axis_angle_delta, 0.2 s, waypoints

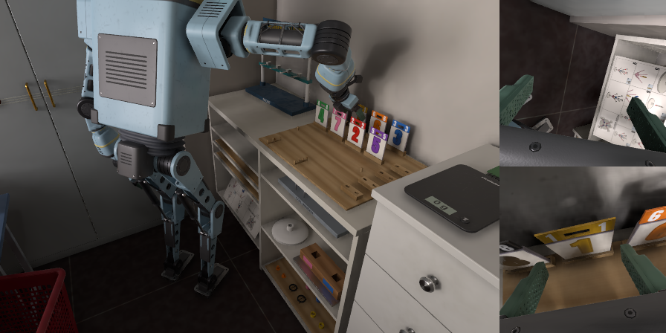R 403 -618 873, 54 -36 -76, -55 -83 0, 85. L 132 298 441, 55 -22 -80, 66 -48 58, 110. Base. Camera -882 -819 1435, 74 39 -55, 45 -89 -3

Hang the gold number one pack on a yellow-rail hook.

right position: 0.5 -0.6 -0.6; rotation: 0.04 0.01 -1.00 0.5
left position: 0.0 0.0 0.0
base: 0.0 0.0 0.0
